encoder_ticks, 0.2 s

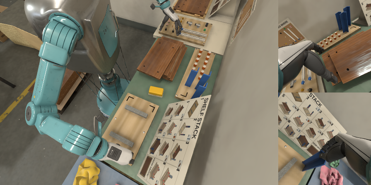R joints -28 45 57 115 60 -77 1, 311 -579 207, 3 -1 -100, 96 -27 3, 0, tips 16 39 124, 22 53 125, 5 52 125. L joints 62 61 -74 119 53 -49 50, 452 183 160, -7 -23 -97, -95 32 -1, 96, tips 15 12 123, 21 -106 124, 4 -106 125. Torso joints 362. Base. Camera 404 -595 808, -12 44 -89, 99 14 -6
1727,2566,2697,3358,2725,1175,2060,0,16,39,124,22,53,125,5,52,125,2751,2745,1205,3405,2652,1489,2612,96,15,12,123,21,-106,124,4,-106,125,362,0,0,2048

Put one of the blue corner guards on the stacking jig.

1725,2558,2701,3358,2733,1188,2034,0,18,64,112,20,39,119,5,40,118,2751,2745,1205,3405,2652,1489,2612,96,15,13,123,21,-105,124,4,-106,125,362,0,0,2048
